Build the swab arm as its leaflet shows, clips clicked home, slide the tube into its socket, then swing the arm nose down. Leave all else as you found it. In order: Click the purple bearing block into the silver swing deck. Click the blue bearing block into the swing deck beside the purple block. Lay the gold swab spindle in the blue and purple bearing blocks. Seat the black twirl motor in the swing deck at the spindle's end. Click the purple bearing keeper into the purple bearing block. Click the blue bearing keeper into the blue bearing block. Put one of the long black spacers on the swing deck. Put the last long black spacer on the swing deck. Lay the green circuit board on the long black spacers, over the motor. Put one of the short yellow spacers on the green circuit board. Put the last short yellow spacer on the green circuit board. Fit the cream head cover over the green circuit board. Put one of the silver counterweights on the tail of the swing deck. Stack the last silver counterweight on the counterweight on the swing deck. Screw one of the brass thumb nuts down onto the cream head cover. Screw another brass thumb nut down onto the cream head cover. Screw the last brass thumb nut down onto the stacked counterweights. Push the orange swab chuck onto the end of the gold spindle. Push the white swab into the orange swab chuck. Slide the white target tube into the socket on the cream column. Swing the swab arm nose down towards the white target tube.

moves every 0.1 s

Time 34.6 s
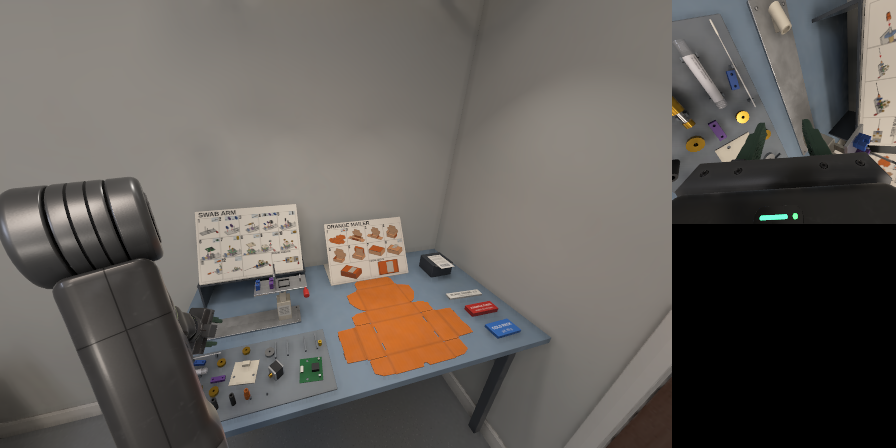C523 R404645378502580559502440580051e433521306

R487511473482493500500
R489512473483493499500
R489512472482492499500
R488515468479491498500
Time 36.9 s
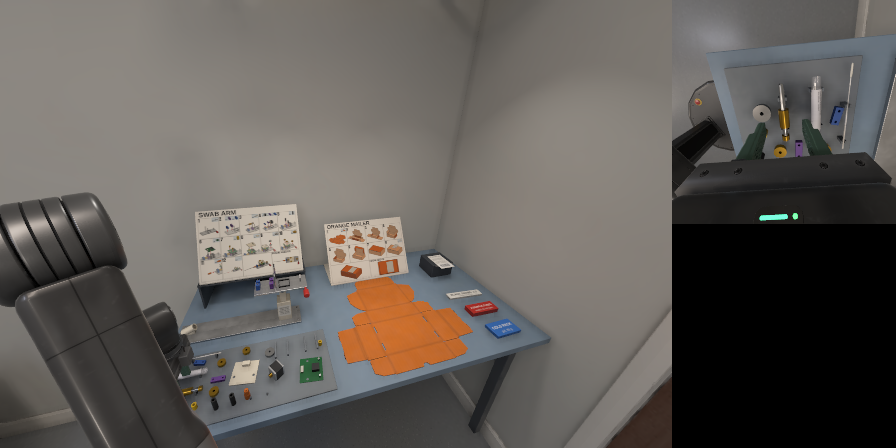C523 R391662351500600500475500597051e420526307

hold
hold
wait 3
R500506500500500500481
R500513500
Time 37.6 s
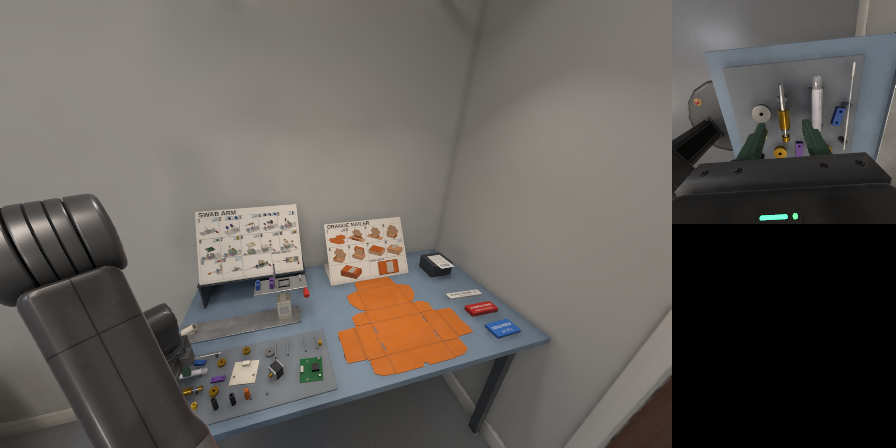C523 R391664351500600500475500597051e419527307

R500516500
R500515499
R500512499
R501508499
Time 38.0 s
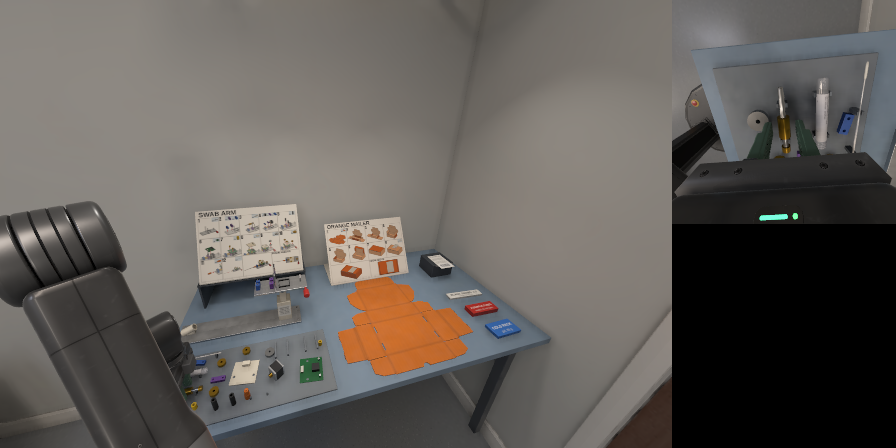C523 R391670351500600500475500597032e415530311

R501503500
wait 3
R501500499500500500468
hold
hold
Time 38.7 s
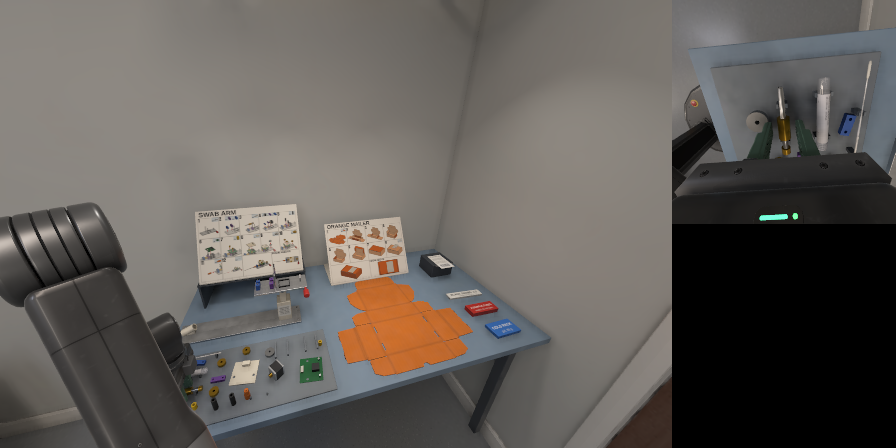C523 R391670351500600500475500597032e414531311

hold
hold
hold
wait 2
R500492500
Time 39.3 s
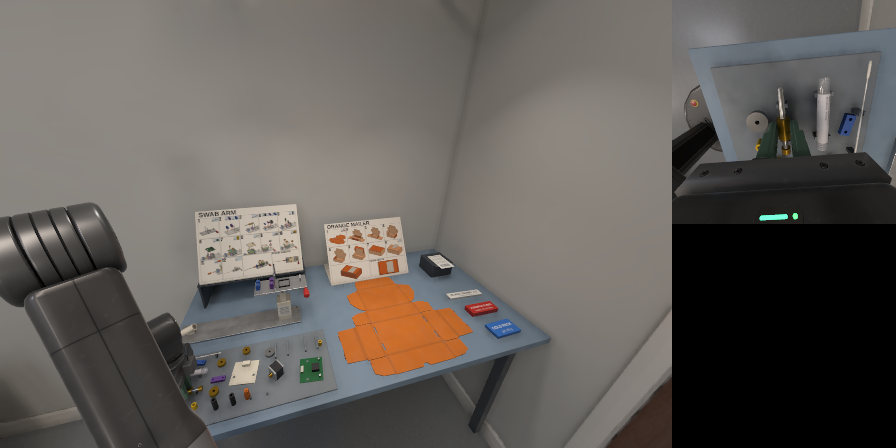C523 R391670351500600500475500597017e414531311

R501483500
R503474504
R507468510
R512465520
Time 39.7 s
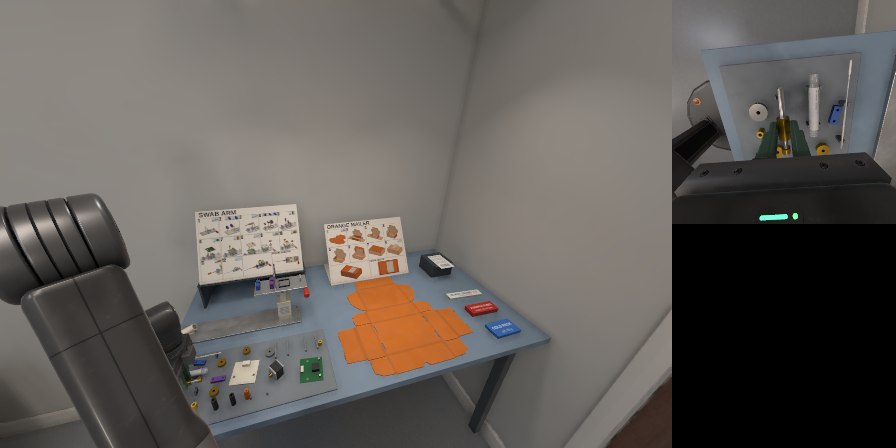C523 R393661353500600500475500597017e421526308

R518464528
R521466534
R522468537
R523471539
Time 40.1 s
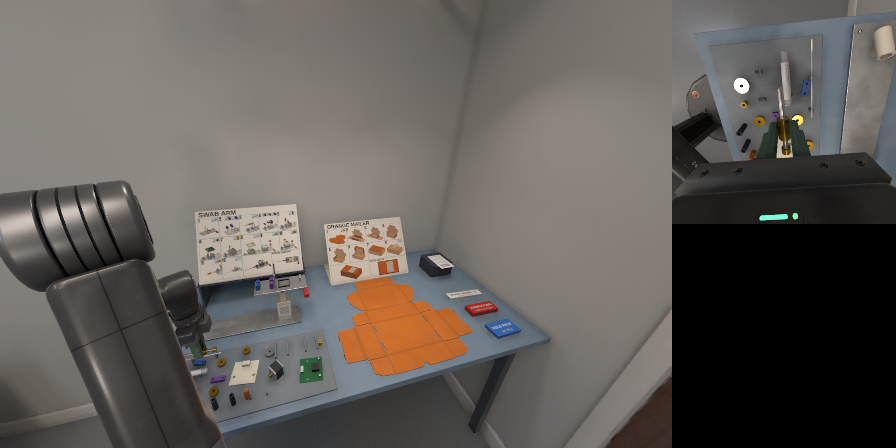C523 R401646367500600500475500597017e431523308

R524472539
R524474540
R524475541
R525477541
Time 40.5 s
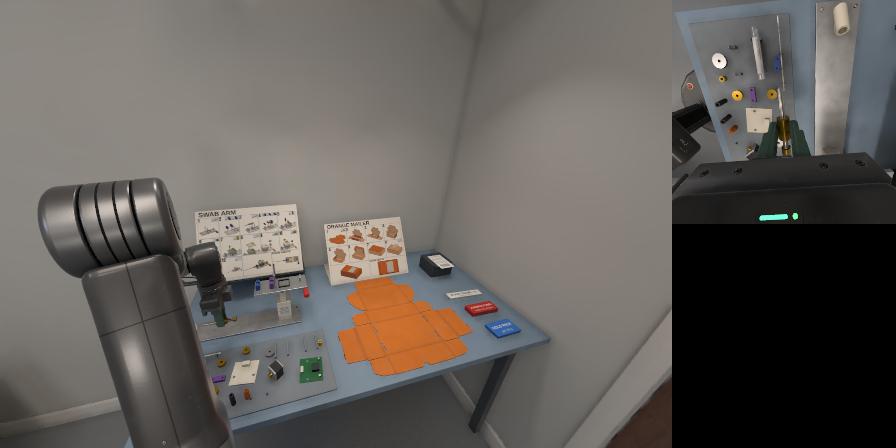C523 R411635384500600500475500597017e436523313

R525477541
R525478542
R525480542
R525483541
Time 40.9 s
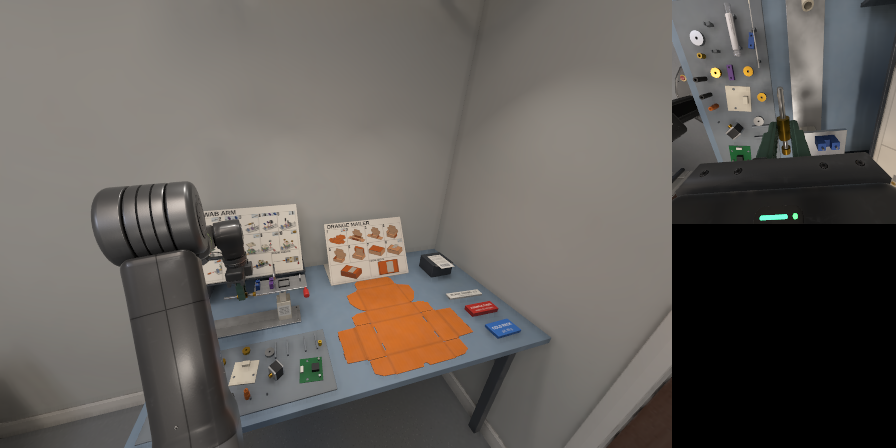C523 R421626402500600500475500597017e440526321

R524486539
R521490534
R517495528
R511501519
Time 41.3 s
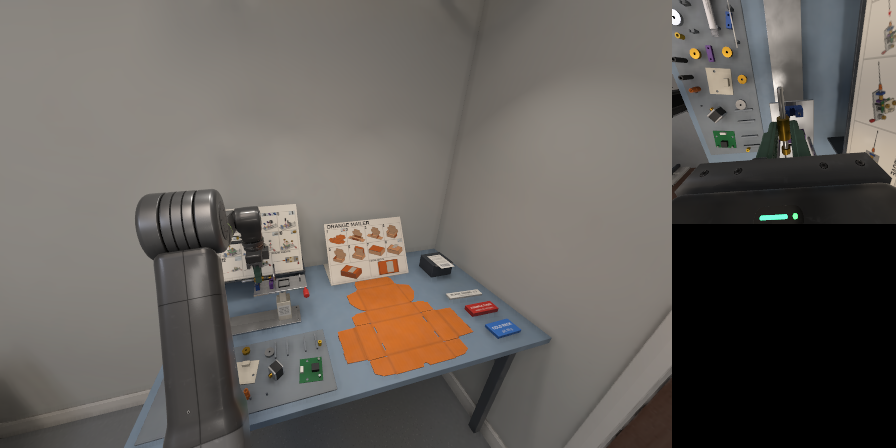C523 R430622417500600500475500597017e442531331

R507505511
hold
R501501500
hold
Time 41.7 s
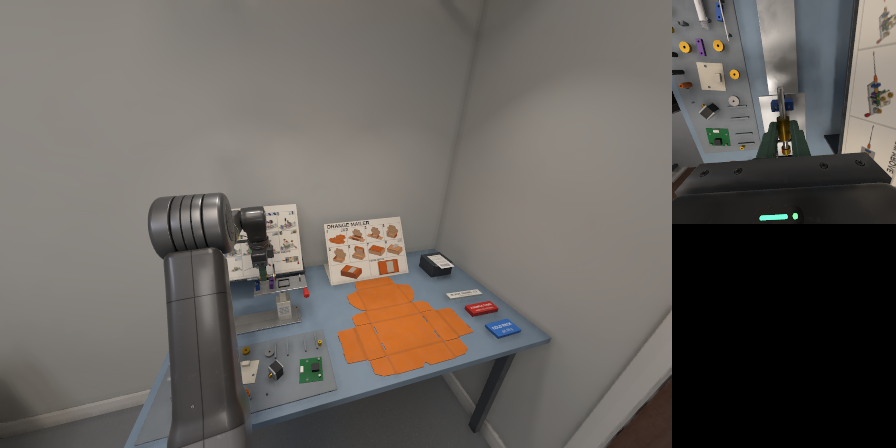C523 R432624420500600500475500597017e442533334

hold
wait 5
R499498498
hold
hold
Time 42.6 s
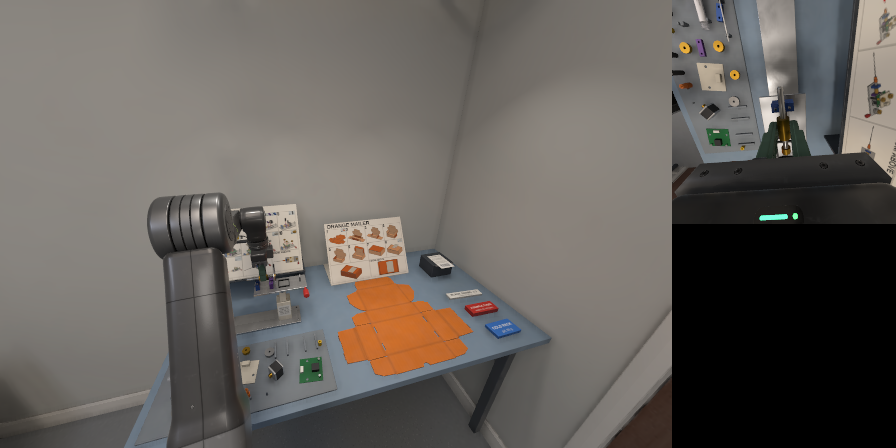C523 R432624420500600500475500597017e442533333

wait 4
R500502498
R500505498
R500506499
R500506499
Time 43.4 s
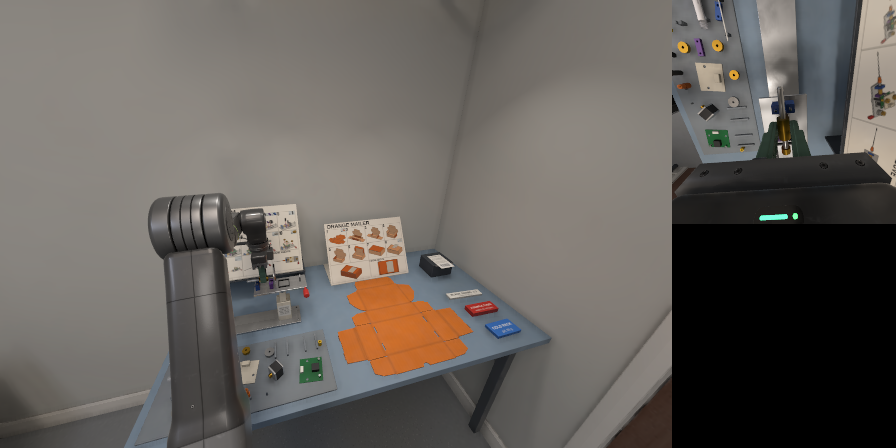C523 R432626420500600500475500597017e442533334

R500506499
R500506499
R500506498
R500505498
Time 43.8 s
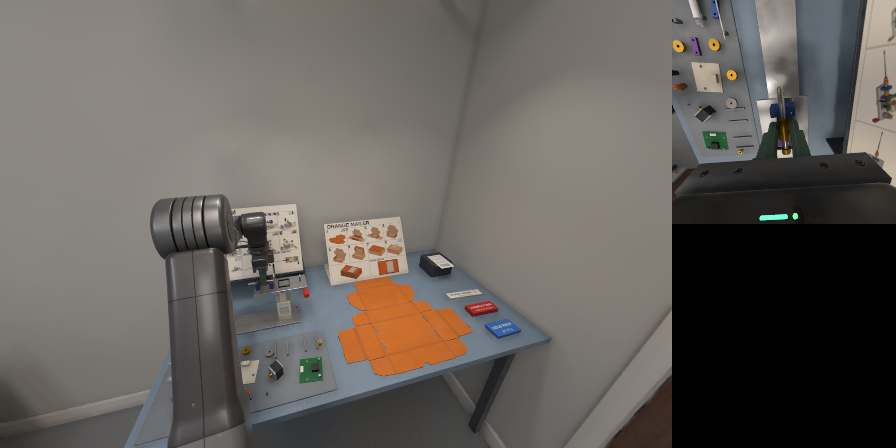C523 R432629420500600500475500597017e442534335

hold
R500500499
hold
hold
R500499499500500500532
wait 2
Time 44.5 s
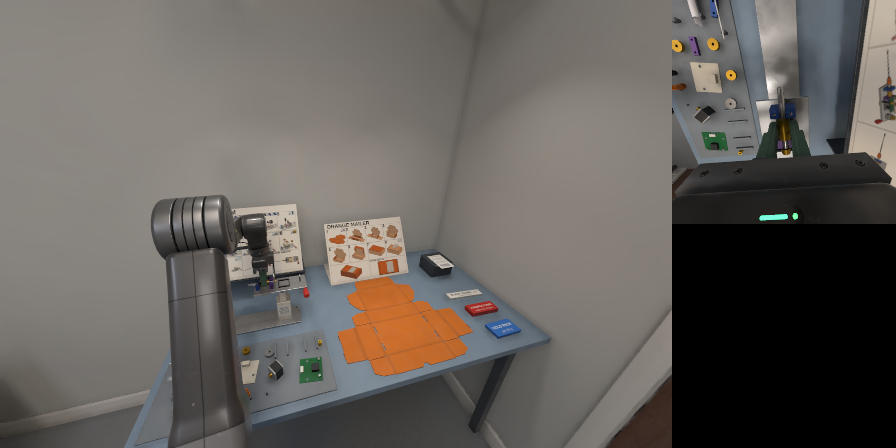C523 R432630420500600500476500597017e441534335

hold
hold
hold
R500496498
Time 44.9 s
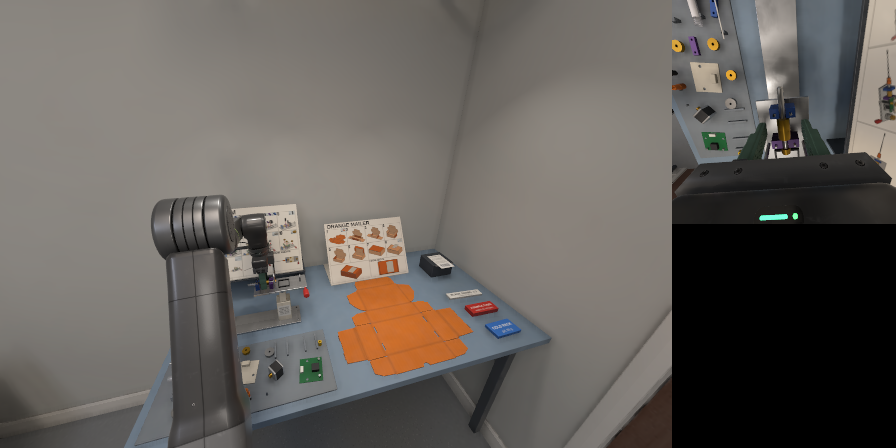C523 R432630420500600500476500597049e441534335

R500489498
R502483493500498500500
R506481482500495500500
R511488470500492500500
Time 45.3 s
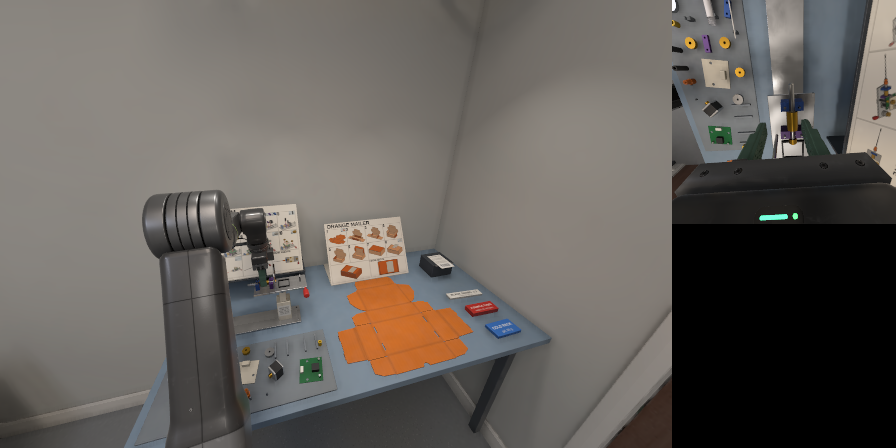C523 R434623415500600500471500596049e443531331

R514499459500489500500
R516511453500487500500
R517518452500487500500
R517522454500487500500
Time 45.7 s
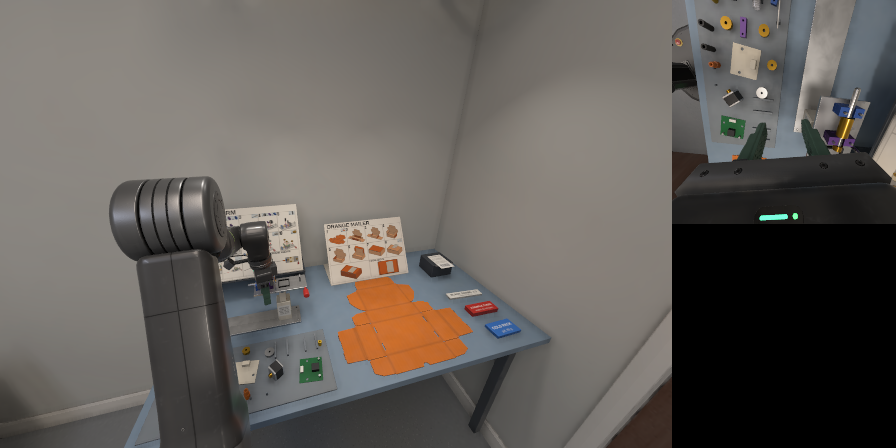C523 R441629396500600500454500589049e447523318

R516525455500486500500
R515527456500486500500
R515529457500487500500
R514531460500487500500
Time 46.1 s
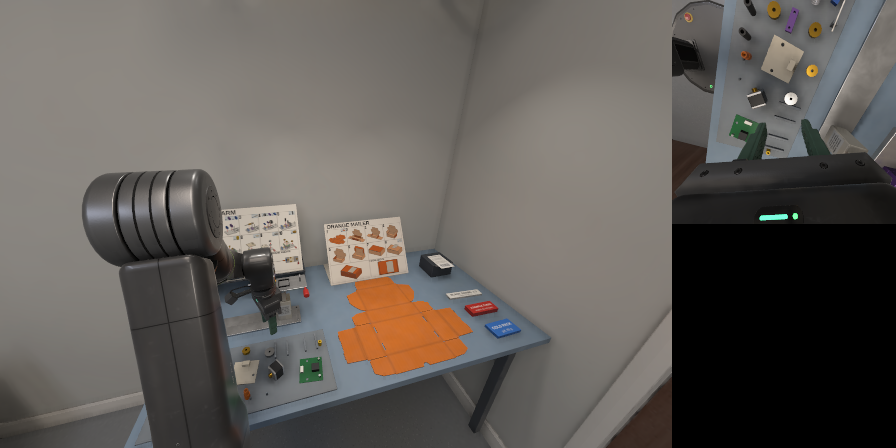C523 R447641378500600501437499578049e450520311

R513533464499487500500
R511532470499488500500
R508530477500491500500
R505525485500494499500
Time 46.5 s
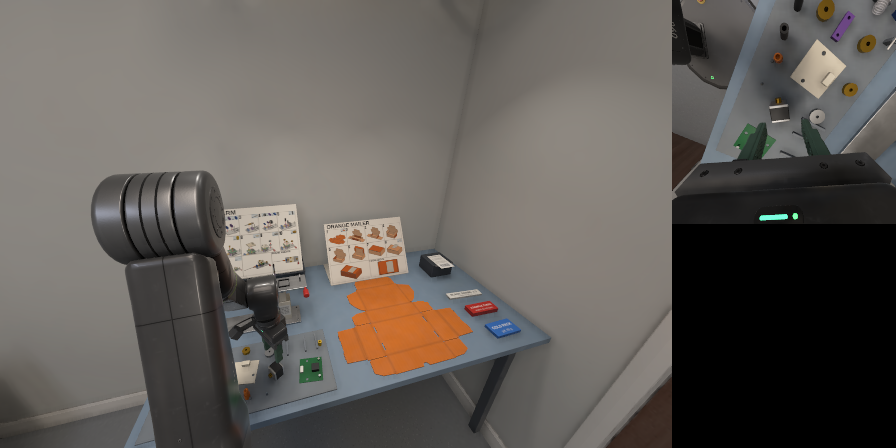C523 R451655367500600500425500567049e450520312

R503518492500496499500
R501511496500498500500
R501505498
hold
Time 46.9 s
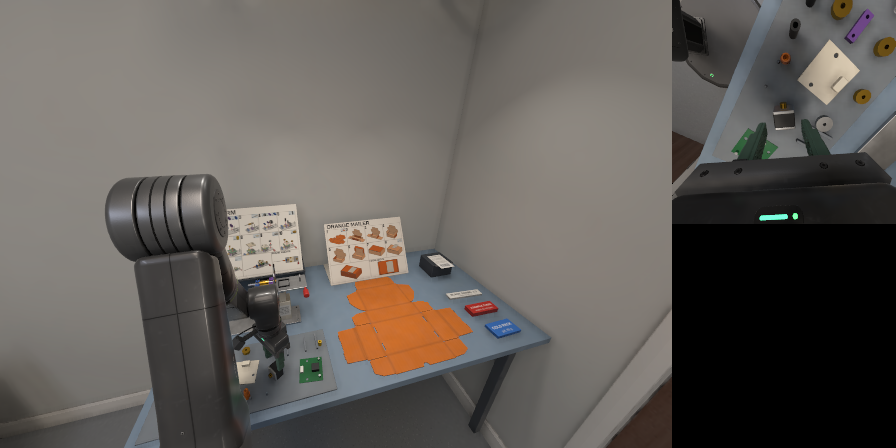C523 R452659365500600500424500565049e449522316

hold
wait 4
R500506499
R500512500
R500516500
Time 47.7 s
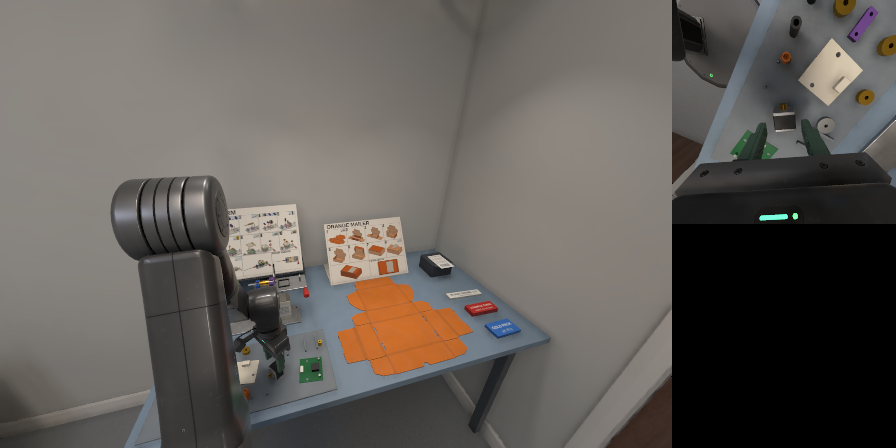C523 R452662366500600500424500565049e448523319

R500516499
R500515499
R499512500
R500509499
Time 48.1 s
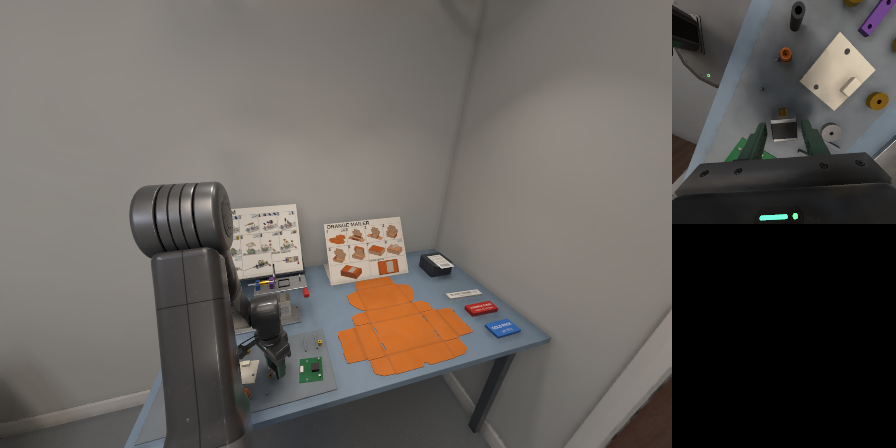C523 R452668366500600499424500565049e446527325

R500506499
hold
hold
hold
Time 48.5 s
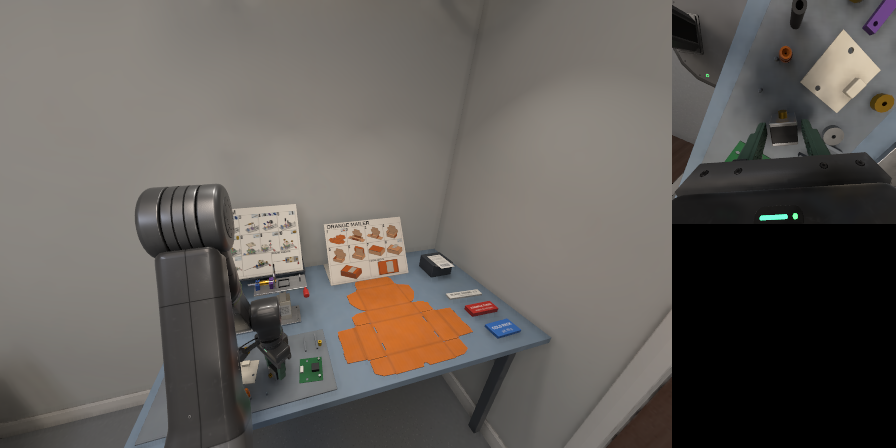C523 R452670366500600500424500565049e446528326

R500499499501500500460
R500499499500500500460
R500500499500500500460
hold
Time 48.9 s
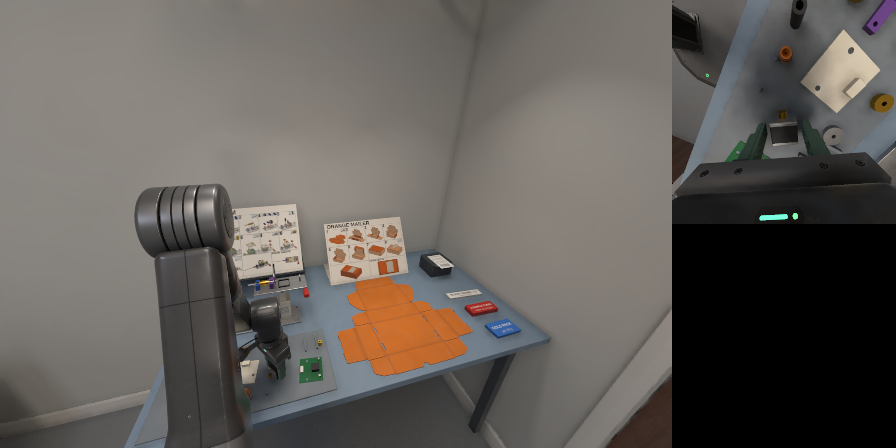C523 R452670366500600500424500565041e446527326

hold
R500499499500500500465
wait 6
R500492500
R500484500
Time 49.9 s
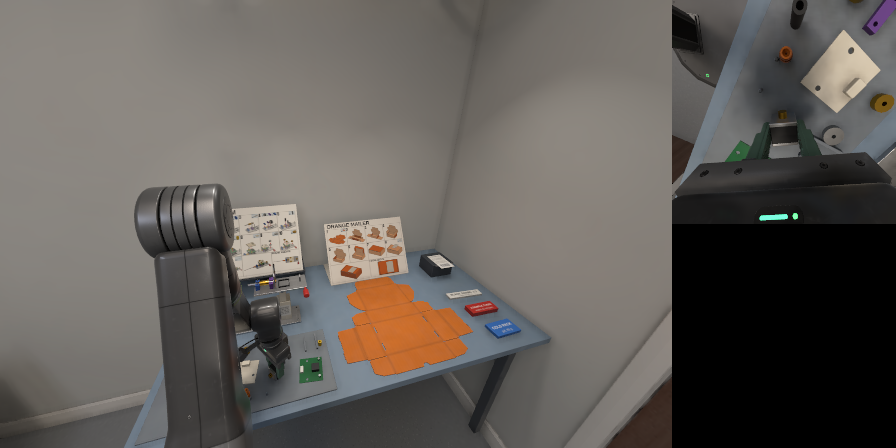C523 R452669366500600500424500565034e446527325

R500475501500502500500
R500468504500504500500
R499460510500506500500
R499455515500508500500
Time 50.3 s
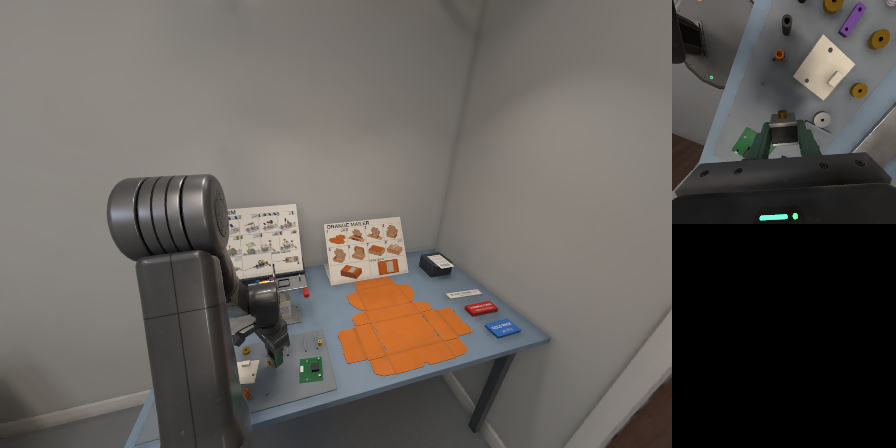C523 R451656368500600500427500569034e449521315

R499454521500510500500
R498455524500510500500
R498457528500510500500
R498459530500510500500
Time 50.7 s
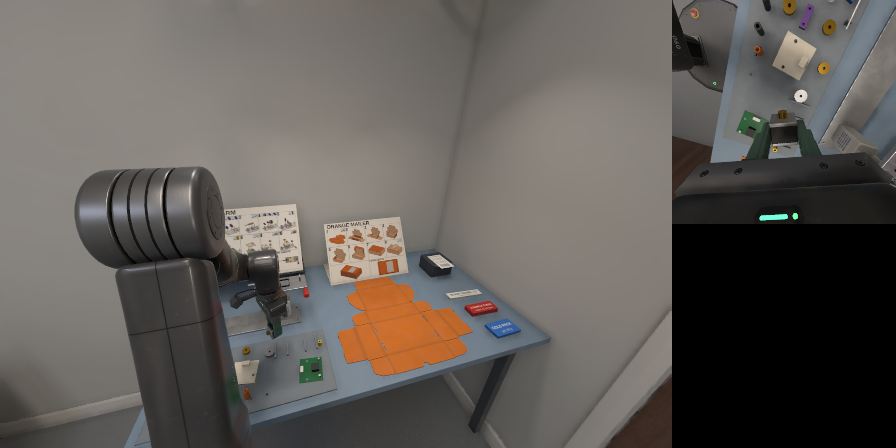C523 R451637378500600500438500578034e452518308

R498461533500511500500
R498462534500510500500
R498464536500510500500
R497466538501510500500
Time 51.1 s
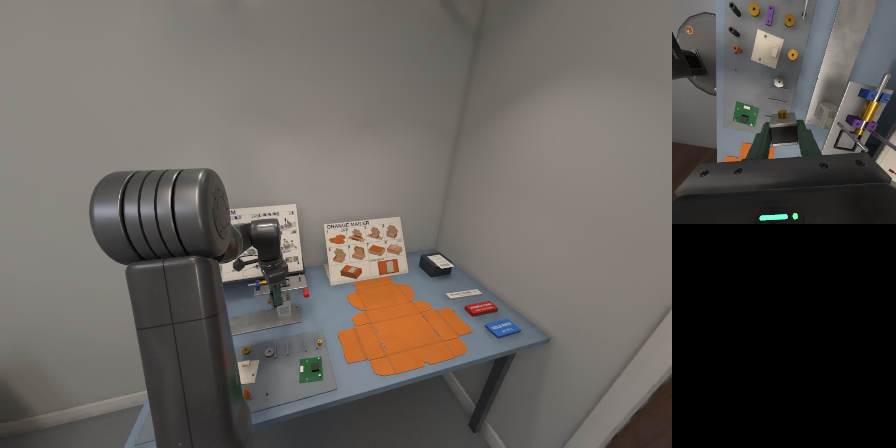C523 R450621393500600500451500587034e452520311

R497468540501510500500
R498471541500510500500
R498478544500510500500
R497487546500510500500
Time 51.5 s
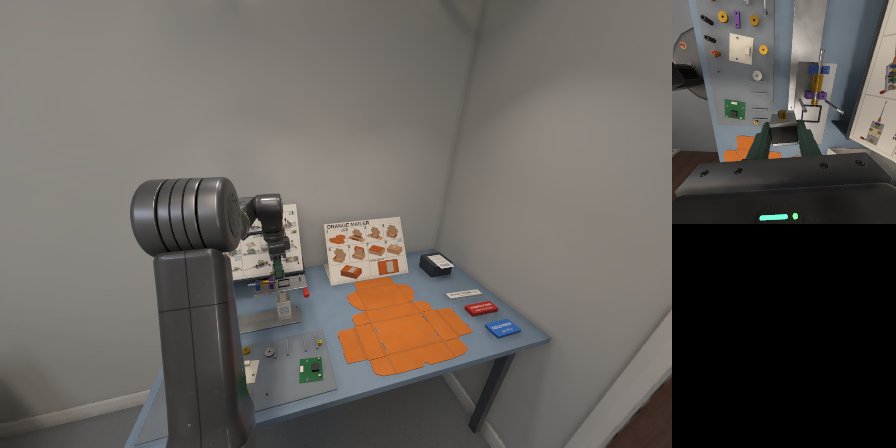C523 R449609411500600500464500593034e451525322

R497506539501509500500
R498524528501508500500
R499531513501505500500
R500529503
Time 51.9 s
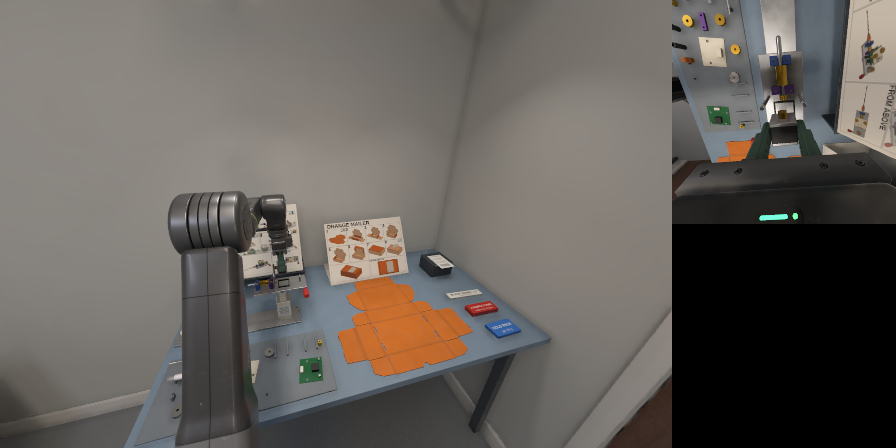C523 R448617424500600500475500597034e449533335

R500521498
R500514498500500500500
R500507498
hold
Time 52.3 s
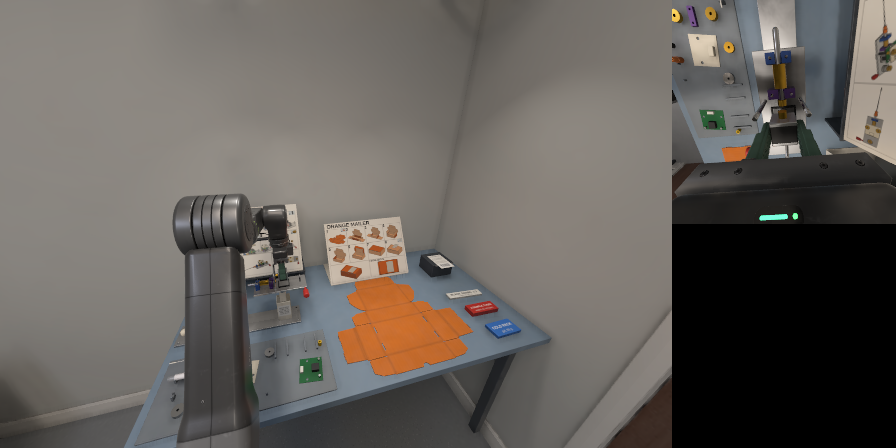C523 R449624424500600500475500597034e449534337

hold
hold
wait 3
R499501499
R499504499
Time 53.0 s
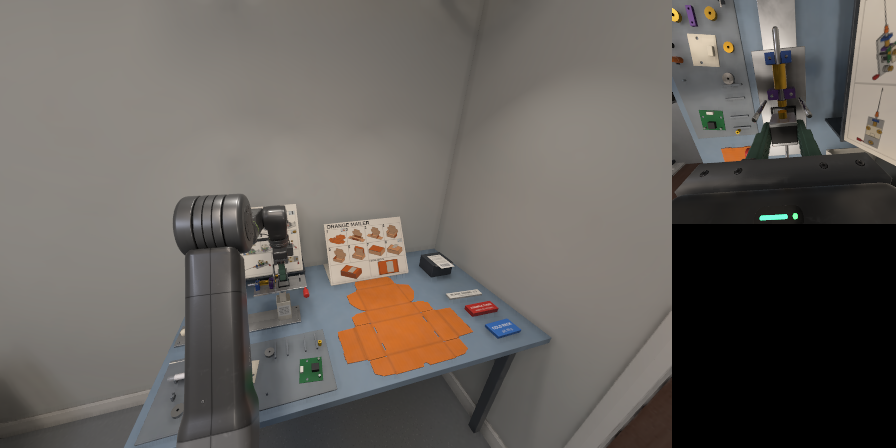C523 R448625424500600500475500597034e449534337

R500507499
R500507499
R500506498
R500506498
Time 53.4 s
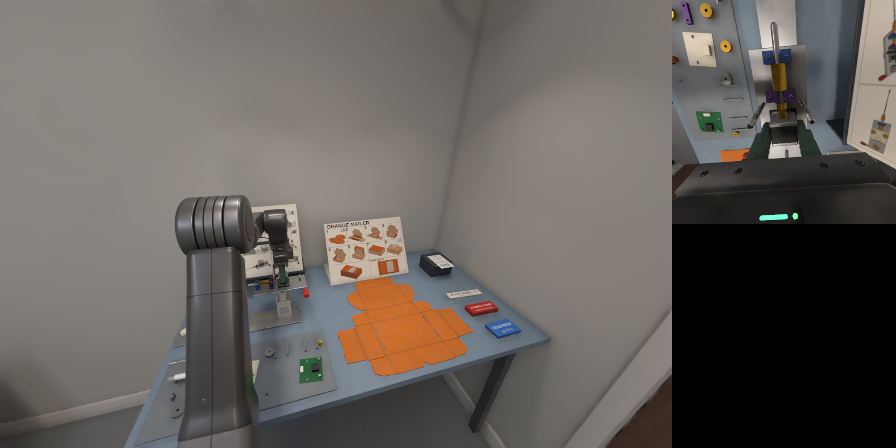C523 R448628424500600500475500597034e449535338

R500505499
R500504499
R500502498
hold
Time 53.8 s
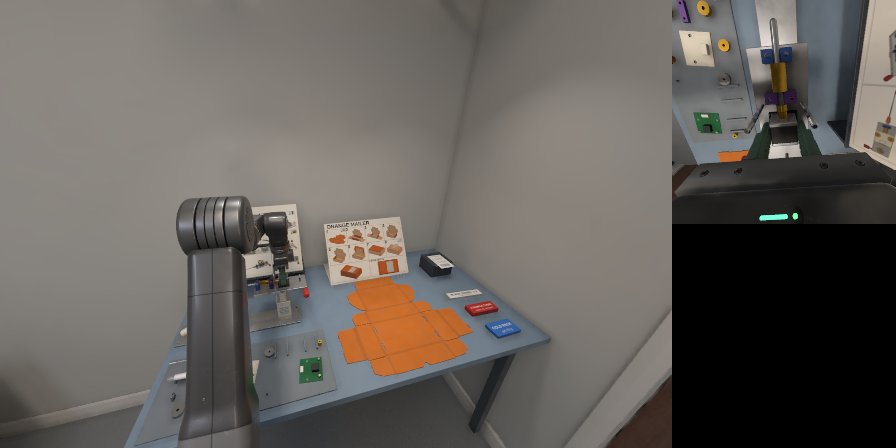C523 R449630424500600500475500597034e448535338

hold
hold
R500499499500500500511
hold
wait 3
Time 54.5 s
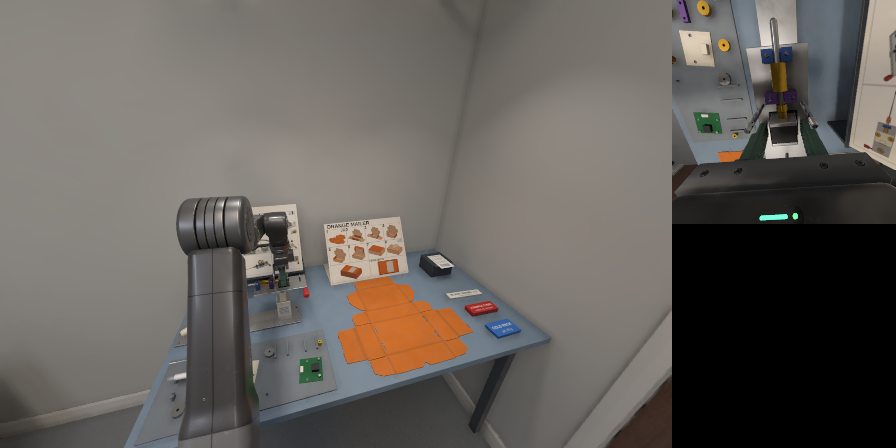C523 R449630424500600500475500597045e448535339

hold
R500495499
R500488499
R499477498500502500500
R498468496500505500500
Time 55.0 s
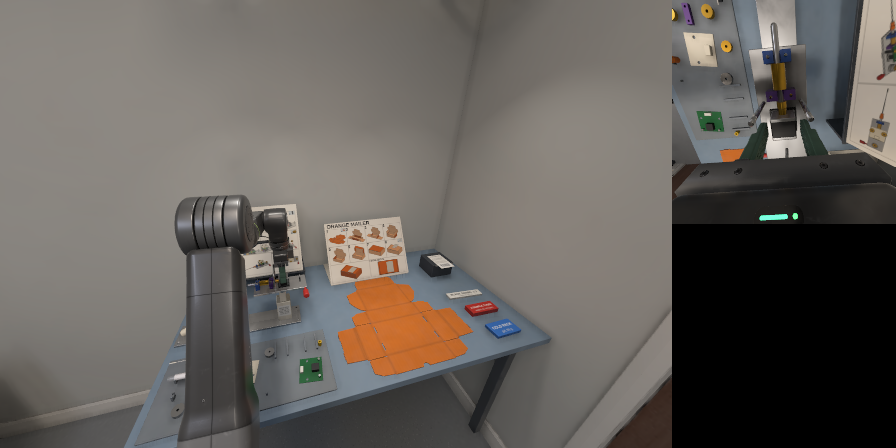C523 R449625424500600500476500597045e449534337

R495463491500509500500
R491463484500515500500
R486471476500518500500
R481484469500519500500
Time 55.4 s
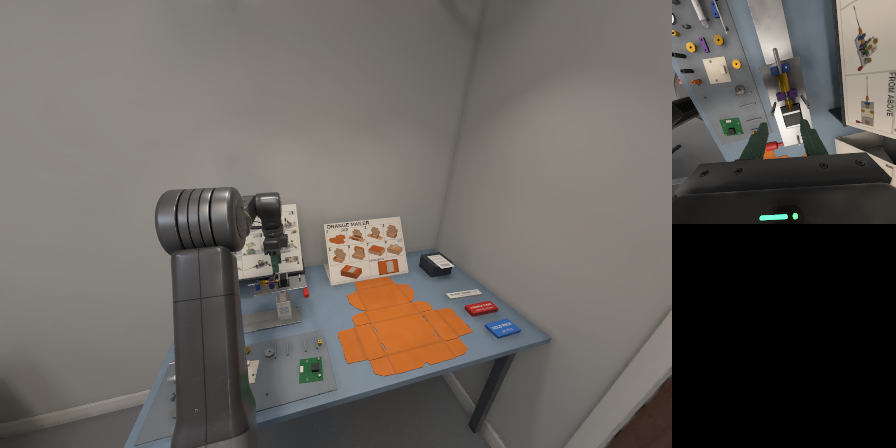C523 R445611418500600500496500600045e448529329

R478497465500520500500
R477506463500520500500
R478513464500519500500
R480516466500519500500
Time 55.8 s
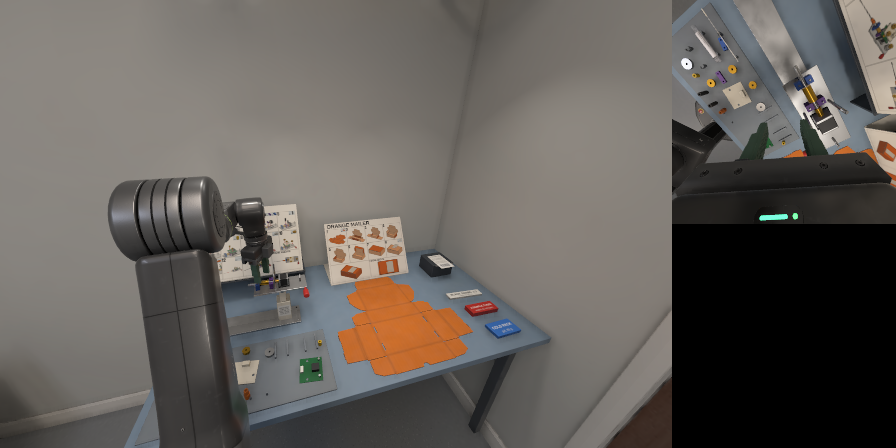C523 R435613404500600500525500597045e447523317

R481519467500519500500
R481521468500519500500
R481523469500519501500
R481524470500520501500
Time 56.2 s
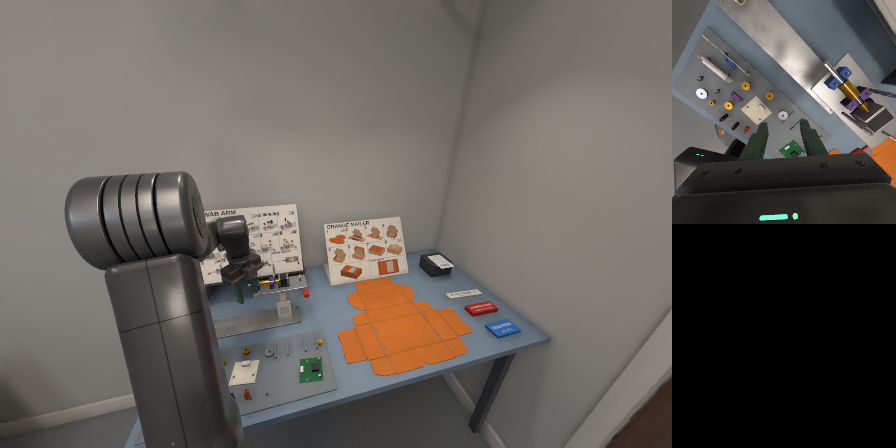C523 R427622391500600501551499586045e445520310

R482525470499520500500
R483527471499519500500
R483529473500519500500
R484529473500519501500
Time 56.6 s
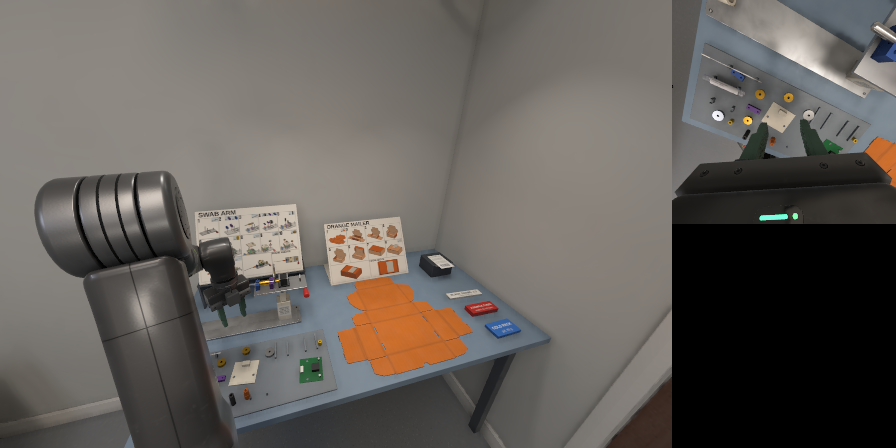C523 R419634379500600500573500568045e441520308

R485530474500519501500
R485531475500520500500
R486532477500520500500
R487534478500519500500
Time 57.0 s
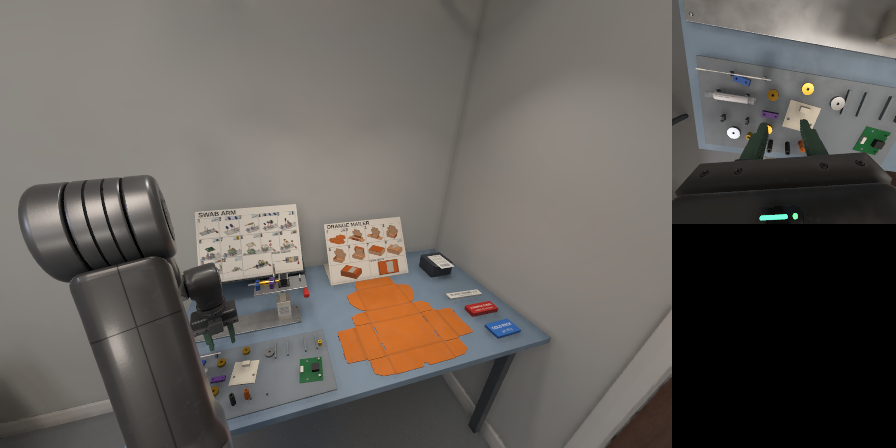C523 R413647369500600500590500544045e436522309

R489534481500518501500
R491533485500516501500
R494528490500512501500
R497521494500507500500
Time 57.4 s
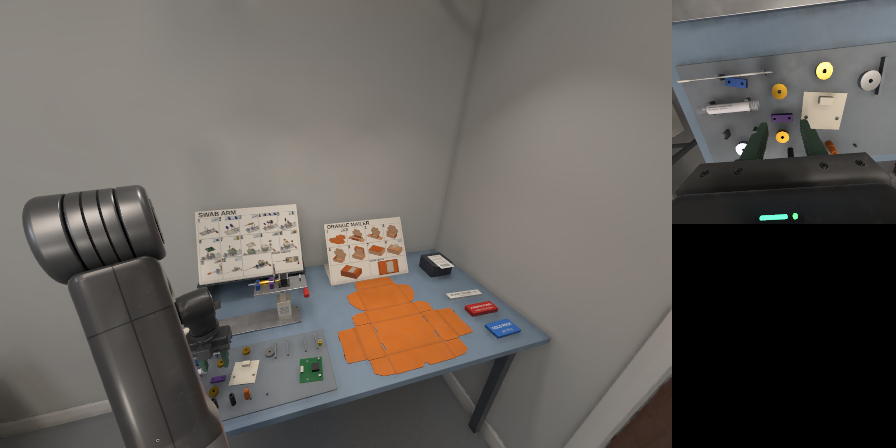C523 R409662362500600500598500522045e428526314

R499513497
hold
hold
hold
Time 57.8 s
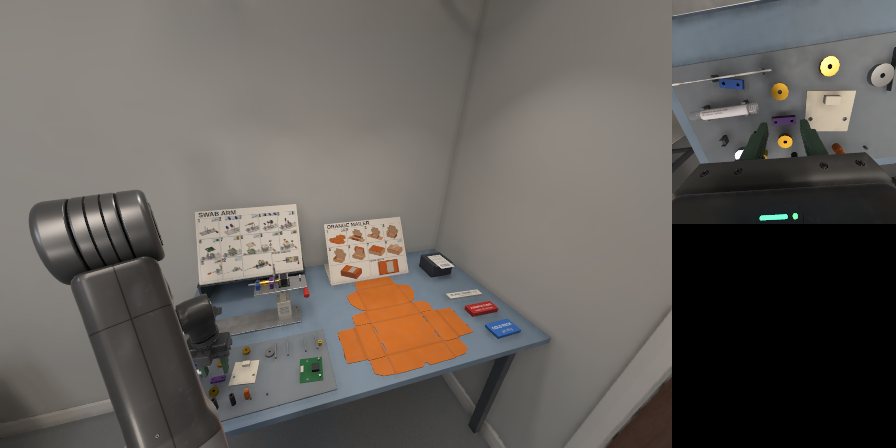C523 R409665362500600500598500520045e426528316

hold
hold
hold
hold
hold
hold
R501500500
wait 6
R500506499
